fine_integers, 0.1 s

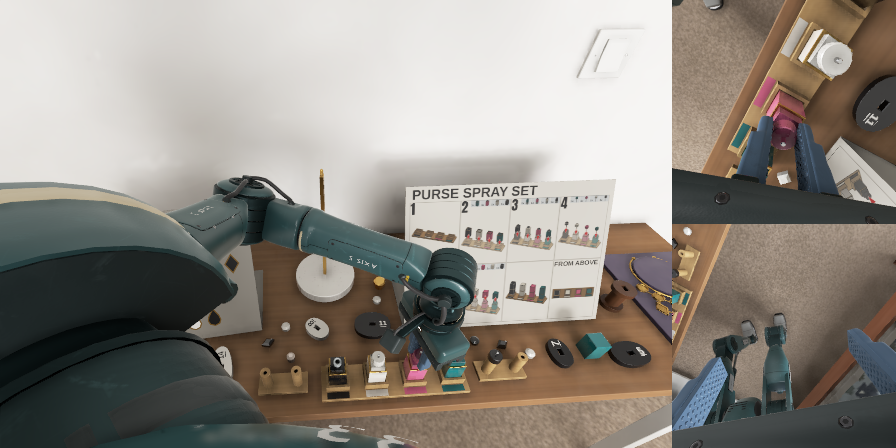R 373 -242 413, 0 0 -100, 0 -100 0, 110. L 380 124 90, -1 1 -100, 47 88 1, 21. Base. Head 42 42. Camera 91 56 624, 55 50 -67, 67 -74 0
37303,-24193,41289,-31415,-3,0,11000,38002,12373,8950,-7532,-30413,-118,2120,0,0,0,7331,7326

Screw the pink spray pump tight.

37309,-24202,41286,-31413,-3,3,11000,38035,12348,8898,-13916,-28114,47,0,-15,16,0,7318,7326
